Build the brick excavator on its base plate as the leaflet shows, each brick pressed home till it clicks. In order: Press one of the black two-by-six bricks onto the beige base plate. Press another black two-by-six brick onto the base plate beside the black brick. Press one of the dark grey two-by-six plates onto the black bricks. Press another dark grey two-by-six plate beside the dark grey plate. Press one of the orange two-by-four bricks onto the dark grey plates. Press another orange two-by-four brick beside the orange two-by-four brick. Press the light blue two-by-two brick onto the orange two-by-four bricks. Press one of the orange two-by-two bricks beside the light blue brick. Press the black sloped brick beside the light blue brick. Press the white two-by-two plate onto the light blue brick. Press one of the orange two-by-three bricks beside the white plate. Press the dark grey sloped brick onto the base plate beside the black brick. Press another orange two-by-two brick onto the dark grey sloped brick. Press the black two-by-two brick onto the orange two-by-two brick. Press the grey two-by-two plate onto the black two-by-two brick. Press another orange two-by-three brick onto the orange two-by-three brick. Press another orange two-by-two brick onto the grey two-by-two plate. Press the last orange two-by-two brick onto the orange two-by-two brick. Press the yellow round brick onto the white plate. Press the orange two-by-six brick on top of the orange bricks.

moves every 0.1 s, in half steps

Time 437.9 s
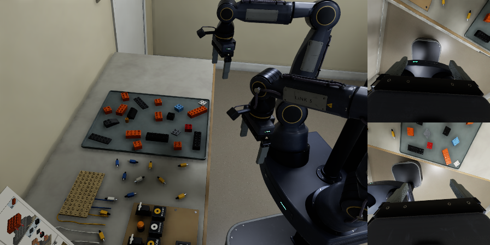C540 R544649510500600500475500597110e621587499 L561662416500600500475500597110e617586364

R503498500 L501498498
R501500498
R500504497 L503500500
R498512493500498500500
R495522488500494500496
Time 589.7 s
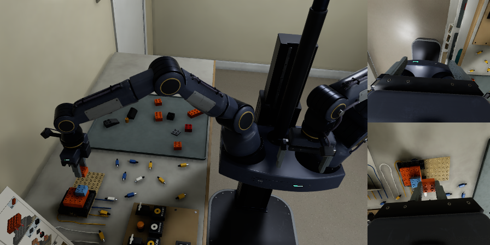C540 R423699419500600500512500599030e496614439 L593662398500600500401500513110e662586430

R469502453
R472504459
R480508471
R488512483
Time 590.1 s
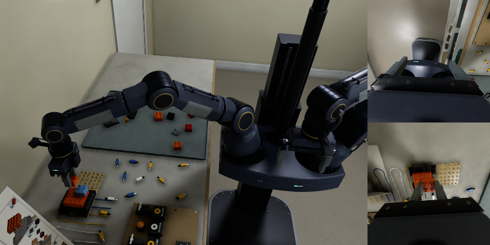C540 R417701411500600500511500599030e490623435 L593662398500600500401500513110e662586430

R495510491
R500508497
hold
R503502503
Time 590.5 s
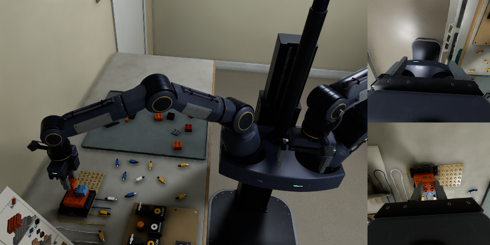C540 R416703410500600500511500599030e490625434 L593662398500600500401500513110e663586430

hold
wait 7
R502498501
R499500502
R499504502500498500500
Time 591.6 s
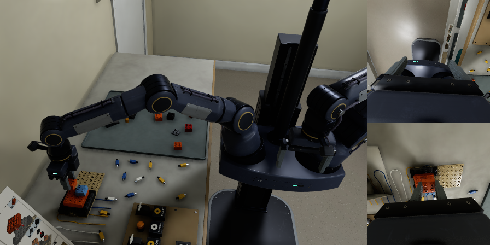C540 R416703410500600500511500599030e489626434 L593662398500600500401500513110e662586430

R499506502
R502508501
R502508501
R502508501
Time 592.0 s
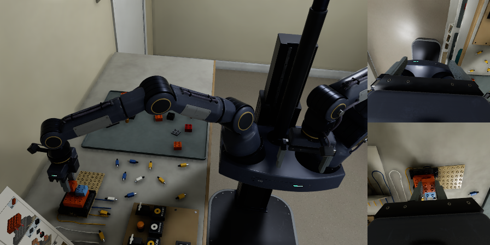C540 R416706410500600500510500599030e489627434 L593662398500600500401500513110e662586430

R503508503
R503508503
R504508501
R504508501
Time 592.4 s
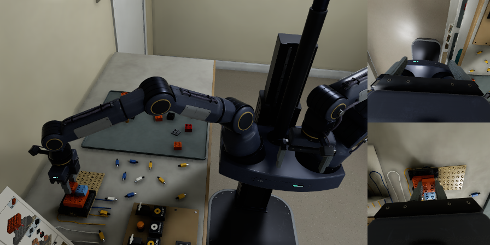C540 R416708410500600500510500599030e488628433 L593662398500600500401500513110e662586430

R504506501
R503504503
hold
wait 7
R502500501
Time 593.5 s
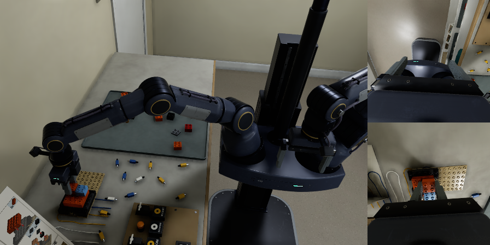C540 R416709410500600500510500599030e488628433 L593662398500600500401500513110e662586430

R502504501
R502510501
R502512501
R502516501
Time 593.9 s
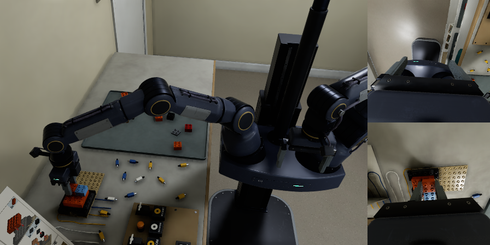C540 R416710410500600500510500599030e488628433 L593662398500600500401500513110e662586430

R502516501
R503514503
R503518503
hold
R502520501
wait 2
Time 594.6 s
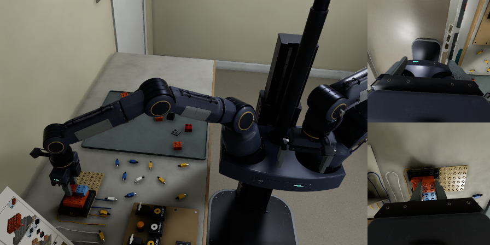C540 R416710410500600500510500599030e488629433 L593662398500600500401500513110e662586430

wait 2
R503518503
R503510503
R503504503
R503502503
R502500501
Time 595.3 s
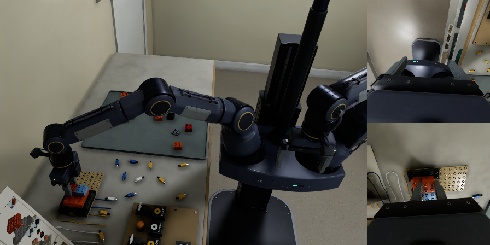C540 R416710410500600500510500599030e488628433 L593662398500600500401500513110e662586430

hold
R503498503
hold
hold
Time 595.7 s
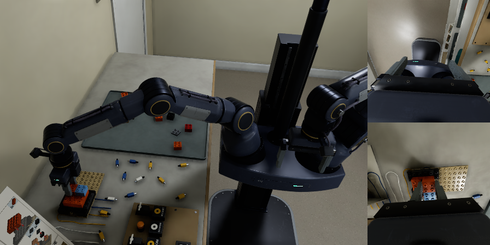C540 R416710410500600500510500599030e488628433 L593662398500600500401500513110e662586430

hold
R502498501500500497515
R502498501500500497511
R503498500500500500500
hold
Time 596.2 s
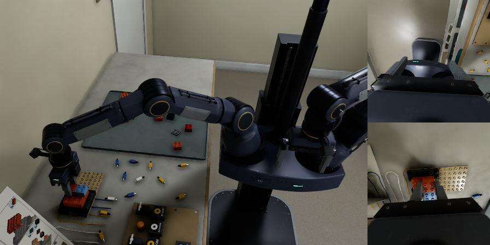C540 R416710410501600500510500599031e488629433 L593662398500600500401500513110e662586430

hold
hold
hold
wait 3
R503490503
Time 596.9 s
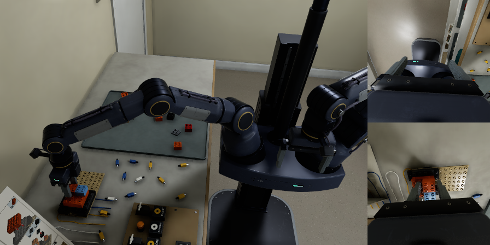C540 R416710410501600500510500599041e488629433 L593662398500600500401500513110e662586430

R503480503
R503464503
R505454507
R510458532
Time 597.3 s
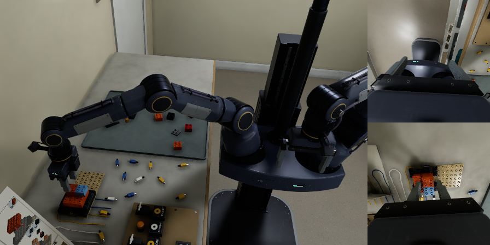C540 R417703411500600500510500599041e489626434 L593662398500600500401500513110e662586430

R519472562
R527488587
R531500598
R531504604
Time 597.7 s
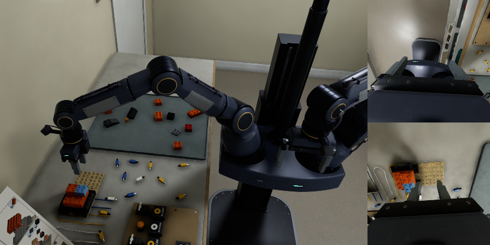C540 R421701427500600500510500599041e494615442 L593662398500600500401500513110e662586430

R533504605500502500504
R532506602
R532508602501502498509
R534508603
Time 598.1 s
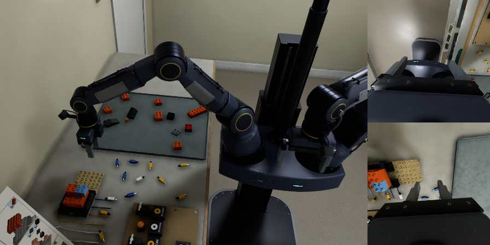C540 R428703449501600500511500599045e497608451 L593662398500600500401500513110e662586430

R534508601500502500510
R530506602
R528506604500502500505
R530508602
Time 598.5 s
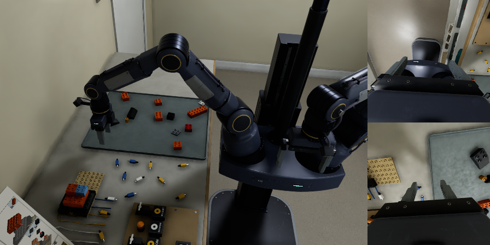C540 R434705473501600500513500599060e499605458 L593662398500600500401500513110e662586430

R532508602500502500505
R532508602
R533510605501502498505
R530510605
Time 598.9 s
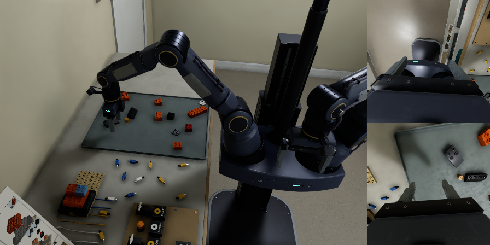C540 R441708494501600500514500599070e499605464 L593662398500600500401500513110e662586430

R531510604500502500500
R534508601
R535510599502502501500
R530516592
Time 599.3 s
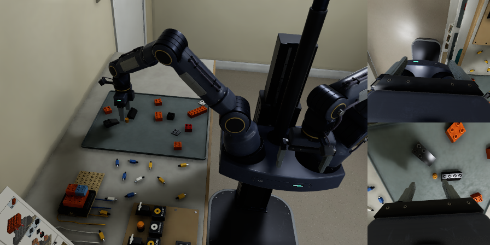C540 R447710516501600500515500599070e497607472 L593662398500600500401500513110e662586430

R525520586500502500505
R519518571500502500500
R515516557
R511510537
